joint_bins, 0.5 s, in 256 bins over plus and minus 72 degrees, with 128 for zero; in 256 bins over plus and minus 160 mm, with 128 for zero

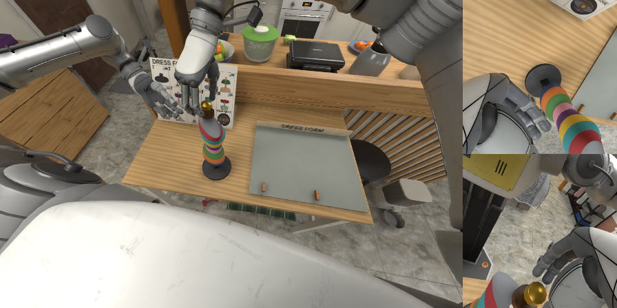R joints 105 17 -66 91 135 -82 -67, 406 188 376, 5 -1 -100, -96 27 -5, 46, tips 14 20 134, 25 82 135, 6 81 136, -11 41 63. L joints 22 88 -18 116 137 -81 99, 431 315 300, -35 -93 -10, -7 -8 99, 27, tips 14 -24 135, 25 -68 137, 7 -66 137, -11 -43 72. Torso joints 812. Base. Camera 120 25 655, 49 16 -86, 31 -95 0

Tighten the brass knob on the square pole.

129 128 128 128 128 128 129 38 130 140 128 129 115 128 129 114 128 128 130 134 128 128 128 128 128 128 128 66 128 128 128 128 128 128 128 128 128 128 128 128 128 128 128 128
